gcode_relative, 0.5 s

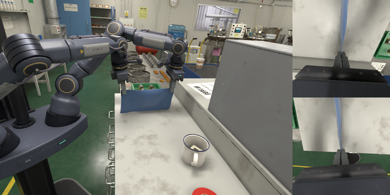R 301 331 133, 1 19 -98, 76 -64 -11, 3. L 461 522 130, -8 9 -99, -76 64 12, 3. Camera 790 -213 456, -50 75 -43, 82 57 6

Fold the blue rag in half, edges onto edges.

T1 G91 G1 X44.5 Y-37.7 Z-34.8 A9.8 B11.3 C1.1 S4.2
T2 G91 G1 X44.4 Y-38.7 Z-34.1 A11.3 B9.9 C0.5 S0.6
